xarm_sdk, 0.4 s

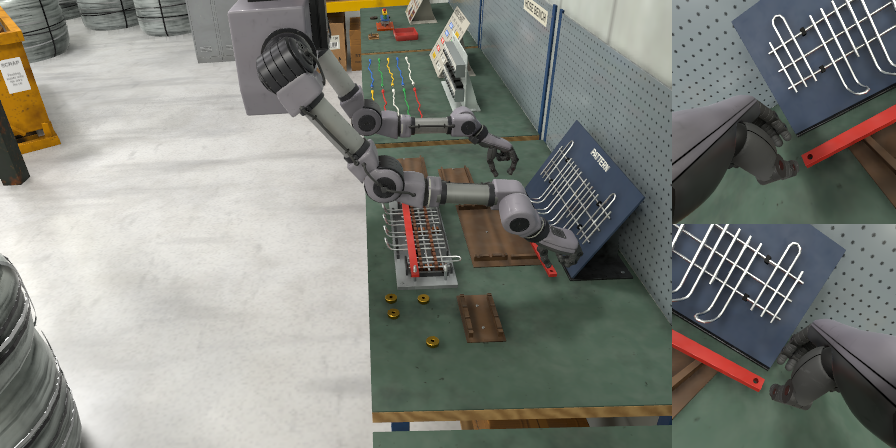R 675 -254 73, 13 14 -98, 99 5 14, 30, tips 15 25 124, 23 70 125, 5 69 125, -11 40 66, -27 38 59. L 648 257 73, 14 -13 -98, -99 -5 -14, 30, tips 15 -24 125, 22 -69 125, 5 -69 125, -11 -40 66, -27 -38 59. Base. Camera 214 -1454 955, -6 85 -52, 100 3 -7
right.set_servo_cartesian([675.1, -254.5, 73.4, 172.0, -7.8, 93.9])
right.set_gripper_position(262)
right.move_thumb(14.7, 24.8, 124.0)
right.move_index(22.5, 69.8, 125.0)
right.move_middle(5.0, 68.9, 125.0)
right.move_ring(-11.3, 40.3, 65.7)
right.move_little(-27.1, 37.9, 59.0)
left.set_servo_cartesian([647.9, 256.6, 73.0, -172.0, -7.8, -88.1])
left.set_gripper_position(263)
left.move_thumb(15.1, -24.3, 124.7)
left.move_index(22.5, -69.1, 125.3)
left.move_middle(5.0, -69.1, 125.3)
left.move_ring(-11.3, -40.2, 66.0)
left.move_little(-27.0, -37.6, 59.3)
base.move(0.0, 0.0, 0.0)

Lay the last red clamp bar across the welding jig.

right.set_servo_cartesian([673.1, -224.7, 41.5, 171.6, -8.2, 94.5])
right.set_gripper_position(263)
right.move_thumb(14.7, 24.7, 124.0)
right.move_index(22.4, 69.9, 125.0)
right.move_ring(-11.5, 40.0, 65.3)
right.move_little(-27.2, 37.9, 58.8)
left.set_servo_cartesian([648.8, 228.5, 41.5, -172.2, -7.8, -88.1])
left.move_thumb(15.2, -24.2, 124.7)
left.move_index(22.4, -69.1, 125.2)
left.move_ring(-11.5, -40.1, 66.1)
left.move_little(-27.3, -37.5, 59.4)
base.move(-0.1, 0.0, 0.0)
